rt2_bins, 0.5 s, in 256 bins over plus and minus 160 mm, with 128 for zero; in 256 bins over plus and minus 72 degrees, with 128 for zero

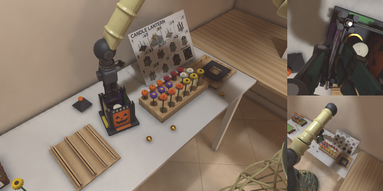R 688 -490 144, 0 1 -100, -42 91 0, 18. Base. Camera 552 228 878, -1 -69 -73, -100 2 0

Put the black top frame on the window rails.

0 128 129 166 127 128 128 124 128 128 128
